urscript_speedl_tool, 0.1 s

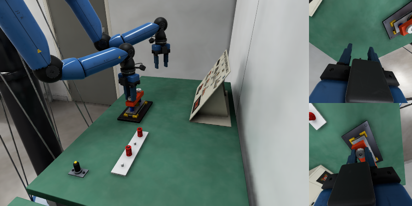R -129 405 845, 0 100 0, -82 0 57, 27. L 30 321 1094, 0 100 0, -90 0 -44, 50. Base. Camera 512, -1 46 89, 100 3 0

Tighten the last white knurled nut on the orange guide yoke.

speedl(in_tool([0.000, 0.000, 0.000, 0.00, 0.00, 0.00]), a=5) # right
rq_move(149) # right
speedl(in_tool([0.000, 0.000, 0.000, 0.00, 0.00, 0.00]), a=5) # left
rq_move(119) # left
set_base([0.000, 0.000, 0.00])
